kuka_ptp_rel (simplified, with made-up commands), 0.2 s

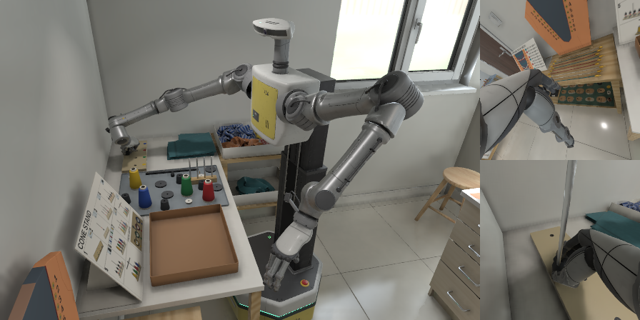R joints 53 46 -57 32 -143 90 -21, 643 -617 41, 25 -41 -88, -85 -52 0, 19, tips 16 33 134, 26 68 136, 7 68 135, -11 47 60. L joints 35 122 -78 111 -113 15 -124, 378 618 213, 0 0 -100, -92 -40 0, 104, tips 9 10 133, 25 -112 135, 6 -113 135, -11 -113 131. Torso joints 771. Base. Camera 784 1187 948, -37 -79 -49, -91 42 2

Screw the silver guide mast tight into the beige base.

R: PTP_REL {A1 -0.37, A2 0.72, A3 -0.29, A4 1.92, A5 0.12, A6 0.30, A7 0.25}
R: GRIP(5.2)
R: SET_thumb({thumb_x 0.0, thumb_y -14.0, thumb_z 3.7})
R: SET_index({index_x 1.7, index_y 9.3, index_z 2.8})
R: SET_middle({middle_x 0.1, middle_y 5.1, middle_z 1.6})
L: PTP_REL {A1 -0.02, A2 0.02, A3 -0.02, A4 -0.02, A5 0.04, A6 -0.06, A7 -0.04}
